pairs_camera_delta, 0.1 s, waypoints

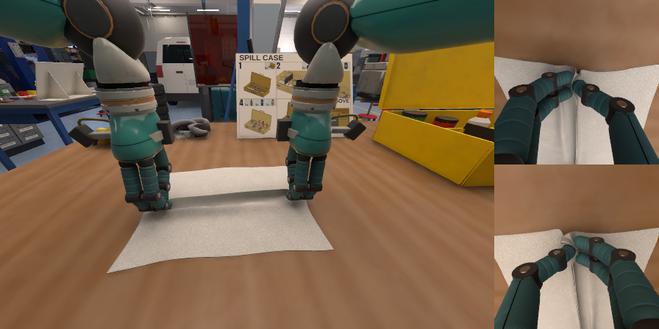R 91 48 306, 0 87 50, 7 50 -86, 0, tips 0 -10 145, 12 5 146, -12 5 146. L -149 57 288, 0 87 50, -7 -50 86, 0, tips 0 3 145, 12 -12 147, -12 -12 147. Base. Head 0 30. Camera 1065, 0 -87 -50

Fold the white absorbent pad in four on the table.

R: position x=+1 y=-11 z=-7 rotation rx=+0.1 ry=+0.2 rz=-0.1 thumb thumb_x=+0 thumb_y=+16 thumb_z=-8 index index_x=+0 index_y=-12 index_z=-5 middle middle_x=+0 middle_y=-12 middle_z=-6 | L: position x=-1 y=-11 z=-7 rotation rx=+0.0 ry=-0.1 rz=+0.1 thumb thumb_x=+0 thumb_y=-14 thumb_z=-8 index index_x=+0 index_y=+12 index_z=-5 middle middle_x=+0 middle_y=+14 middle_z=-6 | base forward=+0 left=+0 turn_left=+0.0 | head pan=+0.5 tilt=-0.3
